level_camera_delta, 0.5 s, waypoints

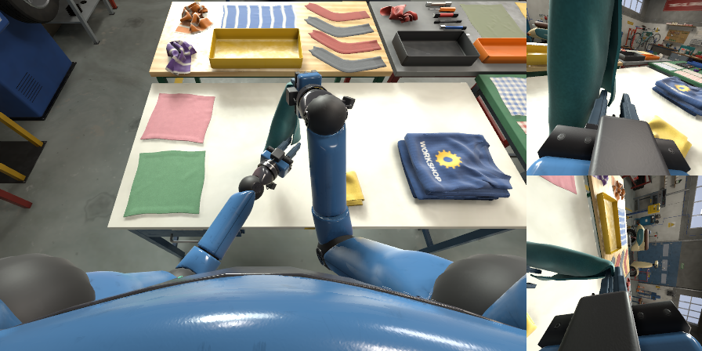R 89 441 511, -12 44 89, -6 -90 43, 3. L 101 665 476, 61 11 78, 79 0 -61, 26. Base. Head 0 62. Camera 1662, 0 88 47, 100 0 0

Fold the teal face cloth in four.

R500500500500500500497 L513501507500499500497 B500500500
